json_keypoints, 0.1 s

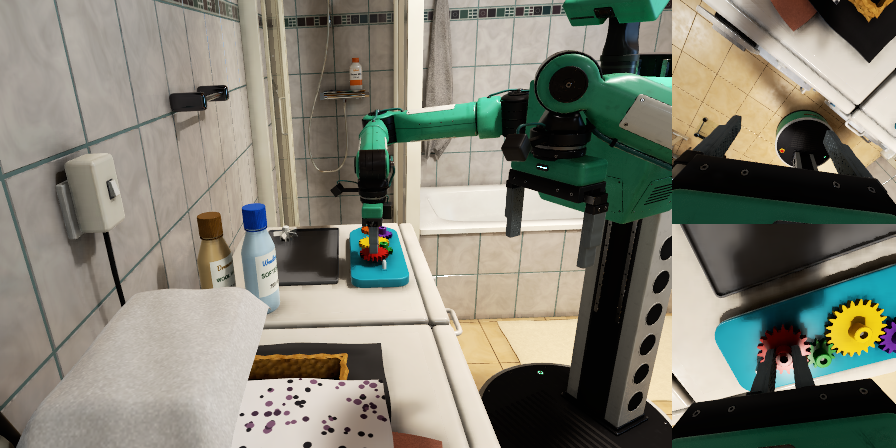R 559 -221 67, 0 0 -100, -55 -83 0, 21. L 592 313 276, 0 0 -100, 0 -100 0, 110. Camera 1095 729 533, -39 -85 -35, -90 43 -4
{"right": {"points": [559.0, -220.4, 186.7, 570.0, -203.7, 66.7, 547.5, -237.4, 66.8]}, "left": {"points": [592.2, 313.4, 395.9, 592.0, 248.3, 276.0, 591.9, 378.3, 275.9]}}

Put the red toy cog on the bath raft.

{"right": {"points": [558.6, -220.1, 176.9, 563.8, -211.9, 56.9, 552.7, -228.5, 56.9]}, "left": {"points": [592.3, 313.4, 395.9, 592.1, 248.2, 276.0, 592.0, 378.2, 275.8]}}
